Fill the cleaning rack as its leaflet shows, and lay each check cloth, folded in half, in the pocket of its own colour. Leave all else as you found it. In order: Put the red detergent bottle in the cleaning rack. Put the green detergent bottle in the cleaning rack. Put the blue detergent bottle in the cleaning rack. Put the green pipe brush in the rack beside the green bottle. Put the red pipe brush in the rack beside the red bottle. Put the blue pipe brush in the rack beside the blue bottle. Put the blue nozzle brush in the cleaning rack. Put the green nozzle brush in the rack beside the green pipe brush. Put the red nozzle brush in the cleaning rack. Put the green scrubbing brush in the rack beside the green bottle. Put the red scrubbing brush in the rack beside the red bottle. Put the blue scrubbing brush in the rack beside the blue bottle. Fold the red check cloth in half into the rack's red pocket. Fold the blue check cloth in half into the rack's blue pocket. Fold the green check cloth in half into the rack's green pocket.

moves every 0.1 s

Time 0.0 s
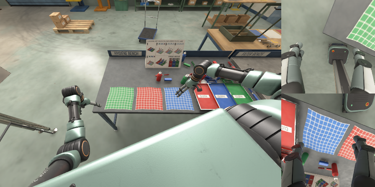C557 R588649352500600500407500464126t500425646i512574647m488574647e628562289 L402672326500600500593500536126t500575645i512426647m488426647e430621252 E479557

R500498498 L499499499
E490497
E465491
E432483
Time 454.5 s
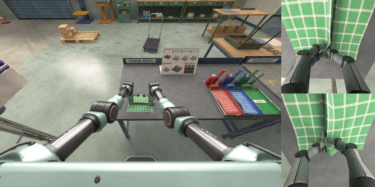C552 R525689369499600501501499600016t500481648i512505644m488525648e543603295 L479690370501600501499501400000t500502645i512488647m488488646e461598299 E500552

Rm500494499
Rm500495499
Rm500495500
Rm500495500
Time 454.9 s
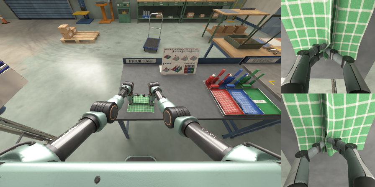C552 R525690369499600501501499600013t500482648i512505644m488519647e543603295 L479690370501600501499501400000t500502645i512488647m488488646e461598299 E500552

Rm500495500
Rm500495499
Rm500494499
Rm500494499
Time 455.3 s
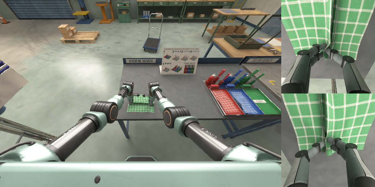C552 R525690369499600501501499600010t500482648i512505644m488513647e543603295 L479690370501600501499501400000t500502645i512488647m488488646e461598299 E500552

Rm500495499 L499498498
R500501498m500495498 L499497498
R500500498m500495498
Rm500495499 L500497498
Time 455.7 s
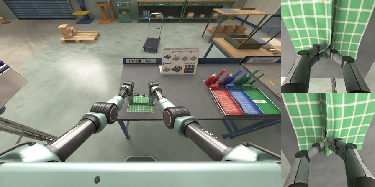C552 R525689368499600501501499600007t500481648i512505644m488507645e542603295 L479689370501600500499500400000t500502645i512489647m488488646e461599298 E500552

R500499498
hold
hold
R500498497 L500497498
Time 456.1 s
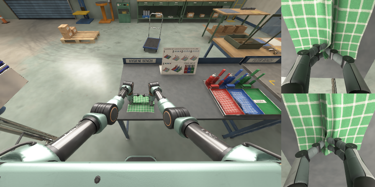C552 R525689368499600501501499600006t500481648i512505644m488505645e542604294 L479689369501600500499500400000t500502645i512489647m488488646e461599297 E500552

R500497497 L500495498
R501495498 L499494497
R501493499 L499494497
R501493498 L500494498
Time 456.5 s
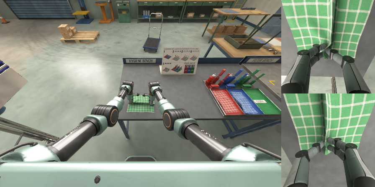C552 R525688368499600501501499600006t500481648i512505644m488505645e542605293 L479688369501600500499500400000t500502645i512489647m488488646e461601296 E500552

R500492498 L500493498
R500492498 L499492497
R500492499 L499492498
R500494499 L500494498
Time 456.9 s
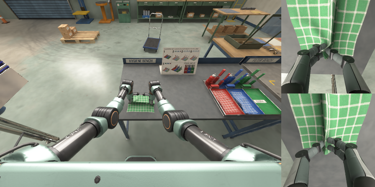C552 R525685368499600501501499600006t500481648i512505644m488505645e542606292 L479685369501600500499500400000t500502645i512489647m488488646e461603294 E500552

R500495499 L500496498
L500497498
hold
hold
hold
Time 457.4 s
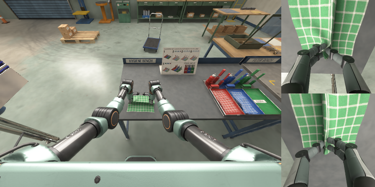C552 R525684368499600501501499600006t500482648i512505644m488505645e542606291 L479684369501600500499500400000t500502645i512489647m488488646e461603294 E500552

R500495498 L500495498
R500492497500500501500 L500492497500500499500
R500488497499500502500 L500488497500500498500
R500486497498500503500 L500485497499500498500
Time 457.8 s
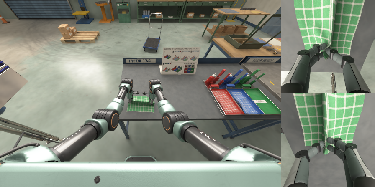C552 R525681368497600500501500600006t500482648i512505644m488505645e542607290 L479681369503600500499500400000t500502645i512489647m488488646e462605292 E500552

R500483499499500503500 L500483497499500497500
R500483499499500503500 L500482498499500497500
R500482499498499502500 L500482498498499498500
R500482499498499502500 L500482498498499498500
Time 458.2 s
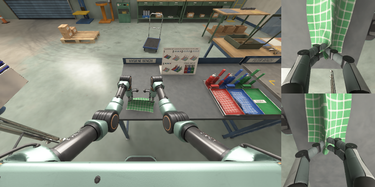C552 R525674368493600498500503600006t500482648i512505644m488504645e542608290 L479674369506600498500498400000t500502645i512489647m488488646e461606291 E500552

R500481500498499502500 L500482499499499498500
R500482499 L500482498499499498500
R499482499499500501500 L501481498
R499483498499500501500 L500482498498500499500
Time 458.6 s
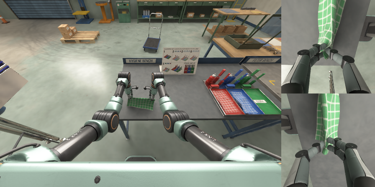C552 R525667368491600496500504600006t500482648i512505644m488504645e542607291 L479666368509600497501497400000t500502645i512489647m488488646e461606291 E500552

R500482499499500501500 L500482498
R500482499499500501500 L500482499499500499500
R500485499499500501500 L500484499
R500487499 L500486498499500499500
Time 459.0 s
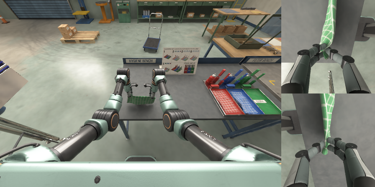C552 R525660368490599494500506600006t500482648i512505644m488504645e542606292 L479660368510599495501495400000t500502645i512489647m488488646e461605292 E500552

R501490499 L500489498
R500492499 L500492499
R500495499
hold
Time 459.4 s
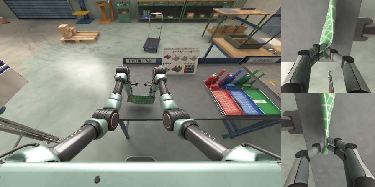C552 R525658368490599494500506600006t500482648i512505644m488504645e542606292 L479657368510599495500494400000t500502645i512489647m488488646e461605292 E500552

hold
hold
hold
hold
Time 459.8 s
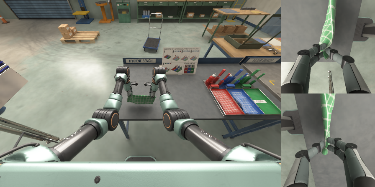C552 R525658368490599494500506600006t500482648i512505644m488504645e542606292 L479657368510599495500494400000t500502645i512489647m488488646e461605292 E500552

hold
hold
hold
hold
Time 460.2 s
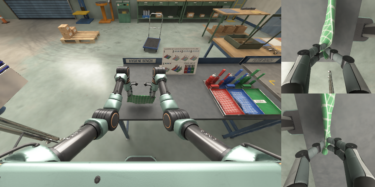C552 R525658368490599494500506600006t500482648i512505644m488504645e542606292 L479657368510599494500494400000t500502645i512489647m488488646e461605292 E500552

hold
hold
hold
hold
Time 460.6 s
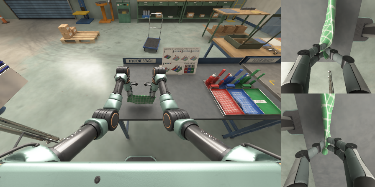C552 R525658368490599494500506600006t500482648i512505644m488504645e542606292 L479657368510599494500494400000t500502645i512489647m488488646e461605292 E500552

hold
hold
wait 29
R500493498 L500493498
R500488498 L500487498
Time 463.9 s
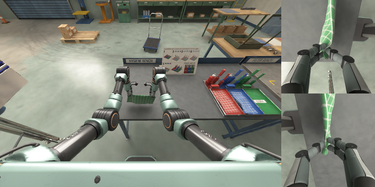C552 R525657368490599494500506600006t500482648i512505644m488504645e542606292 L479657368510599494500494400000t500502645i512489647m488488646e462605292 E500552

R500485498 L500485498
R500485498 L500485497
R500485498 L500485498
R500486498 L500486498
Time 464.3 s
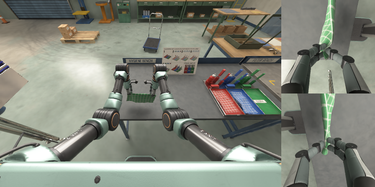C552 R525651368490599494500506600006t500482648i512505644m488504645e541605293 L479651368510599495500494400000t500502645i512489647m488488646e462604293 E500552

R500491498 L499491498
hold
hold
L500499499
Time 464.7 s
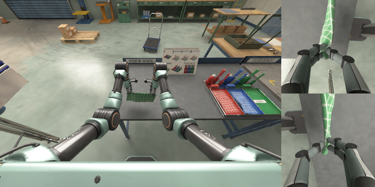C552 R525649368490599494500506600006t500482648i512505644m488504645e541605293 L479649368510599494500494400000t500502645i512489647m488488646e462604293 E500552

hold
hold
L500499499
L501499500
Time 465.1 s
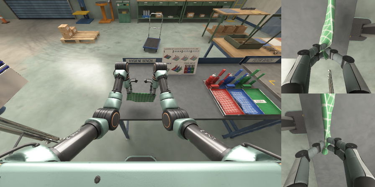C552 R525649368490599494500506600006t500482648i512505644m488504645e541605293 L479649368510599494500494400000t500502645i512489647m488488646e462604293 E500552

hold
L500499499
hold
hold
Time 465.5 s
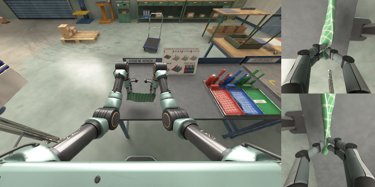C552 R525649368490599494500506600006t500482648i512505644m488504645e541605293 L479649368510599495500494400000t500502645i512489647m488488646e462604293 E500552

hold
B501498498
B506494492
B512487483
B518479473
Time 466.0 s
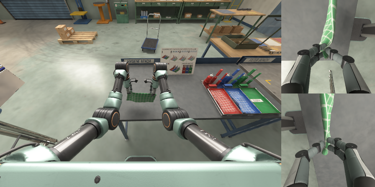C552 R525649368490599495500505600006t500482648i512505644m488504645e544605295 L480648369511599495500495400000t500502645i512489647m488488646e465604296 E500552

R505501502 B524471464
B530465456
B534460449
R502499499500500501500 B538455443
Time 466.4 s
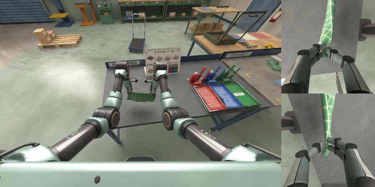C552 R526649368490599494500506600006t500482648i512505644m488504645e542605293 L480649368511599494500494400000t500502645i512489647m488488646e463604294 E500552

B540451439
B542448435
B543446432
B543446432
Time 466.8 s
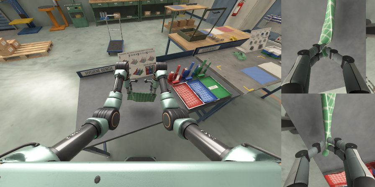C552 R525649368489599494500506600006t500482648i512505644m488504645e542605292 L480649368511599494500494400000t500501645i512489647m488488646e463604293 E500552

B544445432
B543447434
B541450437
B538453441
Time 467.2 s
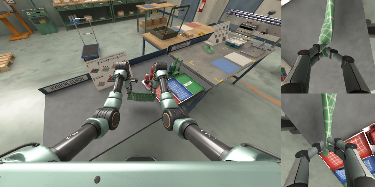C552 R525650367489599494500506600006t500482648i512505644m488504645e541605291 L479649367510599494500494400000t500501645i512489647m488488646e462604292 E500552

B535457446
B530464454
B526469460
R497498497 B521476468
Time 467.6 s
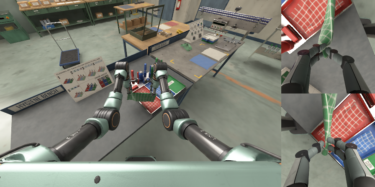C552 R525649367489599494500506600006t500482648i512505644m488504645e543605292 L479649367510599494500494400000t500501645i512489647m488488646e464604294 E500552

B515483478
B509491488
B504497495
B506500495
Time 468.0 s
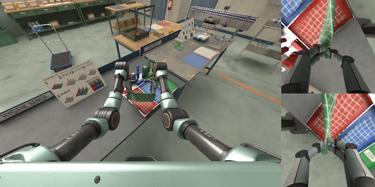C552 R524650367489599494500506600006t500482648i512505644m488504645e540605291 L478649367510599494500494400000t500501645i512489647m488488646e461604292 E500552

B514499491
B525498485
B534497480
B541496475
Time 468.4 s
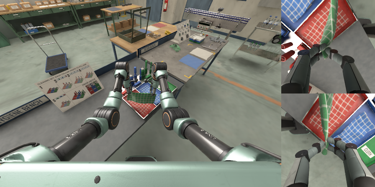C552 R525649369489599495500505600006t500482648i512505644m488504645e542605296 L480648370511599495500495400000t500501645i512489647m488488646e463604296 E500552

B547495471
B552495467
B554495465
B555494464
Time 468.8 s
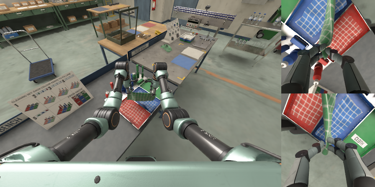C552 R525649368489599494500506600006t500482648i512505644m488504645e542605293 L479649368511599494500494400000t500501645i512489647m488488646e462604293 E500552

B557494464
B556494464
B554494465
B550495468
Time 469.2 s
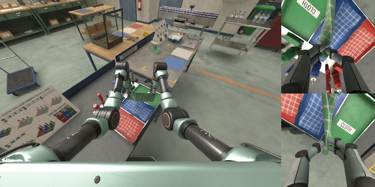C552 R525650367489599494500506600006t500482648i512505644m488504645e542605292 L479649368510599494500494400000t500501645i512489647m488488646e462604292 E500552

B546496471
B539496475
B531497480
B523498485
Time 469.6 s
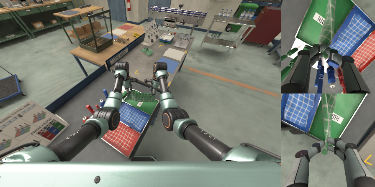C552 R525649367489599494500506600006t500482648i512505644m488504645e541605291 L479649367510599494500494400000t500501645i512489647m488488646e462604292 E500552

B514499491
hold
hold
B500500500
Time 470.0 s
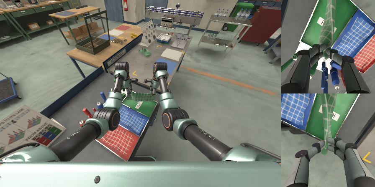C552 R525649367489599494500506600006t500482648i512505644m488504645e541605292 L479649367510599494500494400000t500501645i512489647m488488646e462604292 E500552

hold
hold
hold
hold
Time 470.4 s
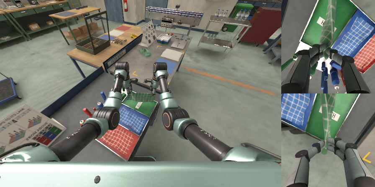C552 R525650368489599494500506600006t500482648i512505644m488504645e541605293 L479649368510599494500494400000t500501645i512489647m488488646e462604293 E500552

hold
hold
hold
hold
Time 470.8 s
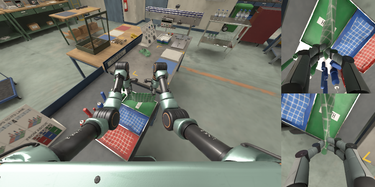C552 R525649368489599494500506600006t500482648i512505644m488504645e542605293 L479649368510599495500494400000t500501645i512489647m488488646e462604293 E500552

hold
hold
hold
hold
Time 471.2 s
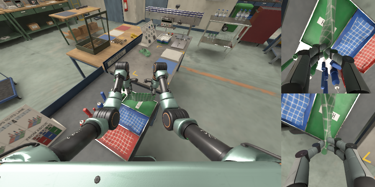C552 R525649368489599494500506600006t500482648i512505644m488504645e541605293 L479649368510599494500494400000t500501645i512489647m488488646e462604293 E500552

hold
hold
hold
hold
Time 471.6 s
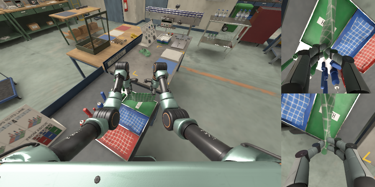C552 R525649368489599494500506600006t500482648i512505644m488504645e541605293 L479649368510599494500494400000t500501645i512489647m488488646e462604293 E500552

hold
hold
hold
hold
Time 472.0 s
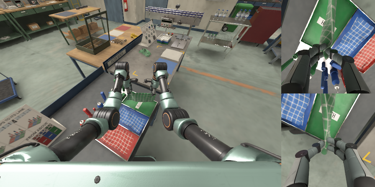C552 R525649368489599494500506600006t500482648i512505644m488504645e541605293 L479649368510599494500494400000t500501645i512489647m488488646e462604293 E500552

R501499500500501500500 L501499501501501500500
R501499501501503500500 L502499505503503500500
R502499503501505499500 L504499509504505499500
R503499503501506499500 L505500511505506499500
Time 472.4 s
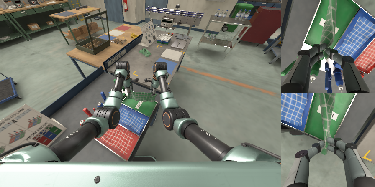C552 R525649369490599496505505600006t500482648i512505644m488504645e542605293 L481649371511599498495499400000t500501645i512489647m488488646e462603294 E500552

R503499505501507499500 L504500513506506499500
R503500505501507499500 L505500514507507499500
R503499505501507499500 L505500515508507499500
R503499505502507499500 L506500515507507499500
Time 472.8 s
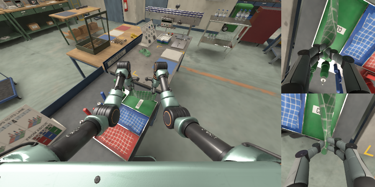C552 R527650372491600498515503599006t500482648i512505644m488504645e543604294 L483649378512599507485508401000t500501645i512489647m488488646e463601295 E500552

R503499505502508498500 L505500514507507498500
R503500505501508498500 L505500514507508498500
R502499505501507499500 L505500515507508499500
R503499505502507499500 L505500515507507499500
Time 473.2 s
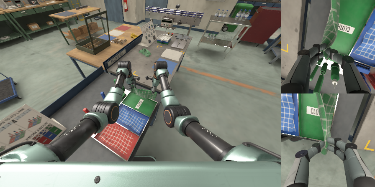C552 R528650375493600501526501596006t500482648i512505644m488504645e543602295 L485650385516598514474518405000t500501645i512489647m488488646e462598298 E500552

R503499505502507499500 L505500514507507499500
R503499504501508499500 L505500514507507499500
R503499505501508499500 L505500514507507498500
R503499505502507499500 L505500514507507498500
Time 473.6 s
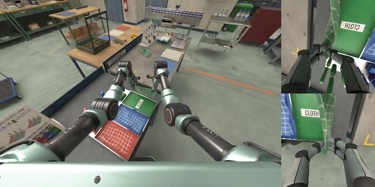C552 R529650377495600503537499593006t500482648i512505644m488504645e543601296 L487651393519596522465528410000t500501645i512489647m488488646e461595300 E500552

R502500505502507499500 L505501514508507499500
R502500505501507499500 L505501514508507499500
R503502504501506498500 L505504511507506499500
R503505503502505498500 L504508509508505498500
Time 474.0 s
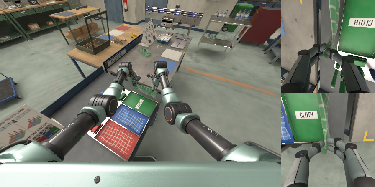C552 R531651380497600506546496589006t500482648i512505644m488504645e544600298 L490652399523592530457538418000t500501645i512489647m488488646e461591303 E500552

R501510501502503499500 L502514506509502497500
R500513500501501499500 L501518503509500497500
R501513500501500498500 L502517501509499497500
R501511500 L502515500508499498500
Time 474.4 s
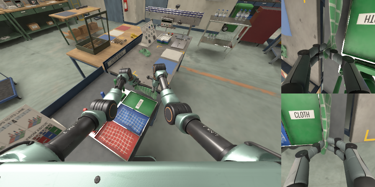C552 R531657381500600507547494588006t500482648i512505644m488504645e544600297 L491660401527587541459549423000t500501645i512489647m488488646e460596300 E500552

R500508499501500499500 L501511500506499498500
R500505499 L501507499504500499500
hold
L500499498
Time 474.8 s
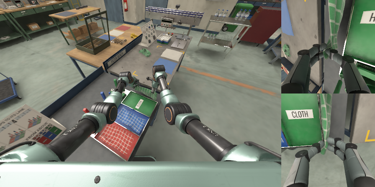C552 R531659381500600508547493588006t500482648i512505644m488504645e544600297 L491663402528585545459553426000t500501645i512489647m488488646e460599298 E500552

hold
hold
hold
hold
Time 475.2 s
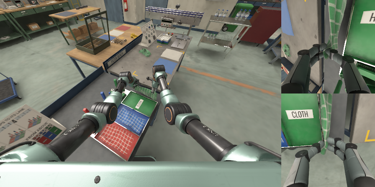C552 R531659381500600508547493588006t500482648i512505644m488504645e544600297 L491663402528585545459553426000t500501645i512489647m488488646e460599298 E500552

L499498497
hold
hold
hold
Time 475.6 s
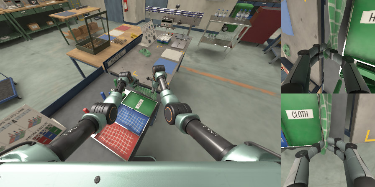C552 R531659381500600508547493588006t500482648i512505644m488504645e544600297 L491663402528585545459553426000t500501645i512489647m488488646e460599298 E500552

hold
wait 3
R500500497 L499501496
R499502495499500501500 L498503495
R497503493498500501500 L497505493
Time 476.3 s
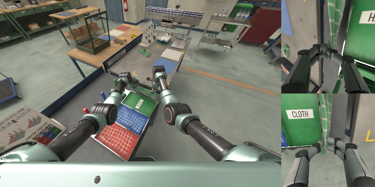C552 R531660381499600507547494588006t500482648i512505644m488504645e544600297 L491664401528585545459553426000t500501645i512489647m488488646e460600297 E500552

R496503491497500501500 L496505491
R495504489496500502500 L495507489498500500500
R495504488496500503500 L495505489496500501500
R494503488496500503500 L495503489495500503500
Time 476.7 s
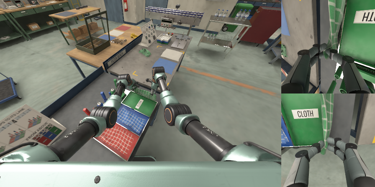C552 R529662377497600502547500588006t500482648i512505644m488504645e544601297 L489667398528586543459551424000t500501645i512489647m488488646e459603295 E500552

R494502487495500503500 L495502489494500503500
R494502486495500503500 L495501489493500503500
R494502486495500504500 L494500488493500503500
R493502486495500504500 L494500488493501503500
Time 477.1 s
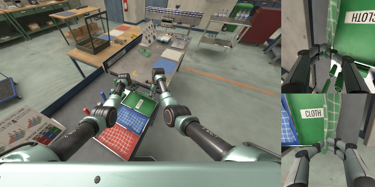C552 R526663372492600495547508588006t500482648i512505644m488504645e543602295 L486668393524591534457542420000t500501645i512489647m488488646e459603295 E500552

R494502487496500503500 L494501488493501503500
R493504486496500503500 L495502489493500503500
R494505487496500503500 L495503489494500503500
R494505487495500502500 L495503489495500502500
